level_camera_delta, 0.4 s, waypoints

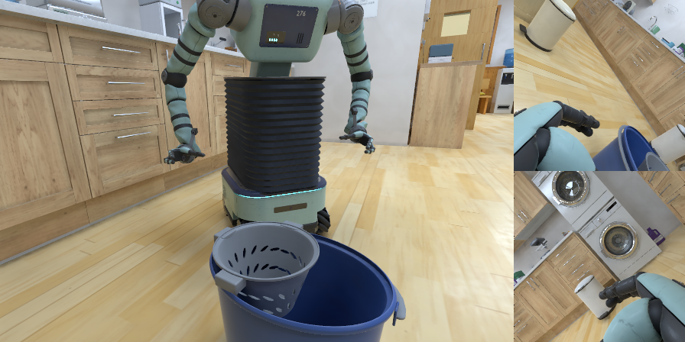R -214 180 801, 67 -2 -75, -75 -5 -66, 81, tips 13 -10 103, 18 89 104, 3 89 105. L 325 171 908, -75 7 -66, -65 -28 71, 81, tips 13 10 103, 18 -89 104, 3 -89 105. Camera 599, -1 28 96, 100 3 0

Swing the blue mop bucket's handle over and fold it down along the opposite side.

R500502501500500500500m500495501 L500502501500500500500
